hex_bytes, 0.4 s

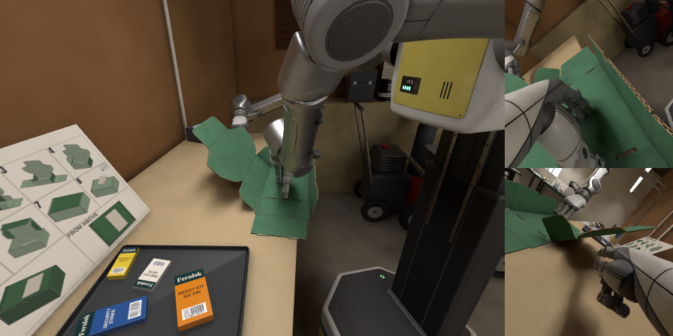R -62 382 1031, -3 94 -34, -10 -34 -94, 0, tips 31 105 101, 28 150 110, 6 37 82, -11 34 77. L 91 395 674, -1 100 1, -12 0 -99, 67, tips 12 -9 134, 25 -92 135, 6 -93 135, -11 -93 132. Camera 1263, -2 43 90, 100 4 0

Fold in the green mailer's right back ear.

8829CF79580181F7C8FFF8008008008008008008008008008008008008008028008008007FF520800800800800800800800800800800800800
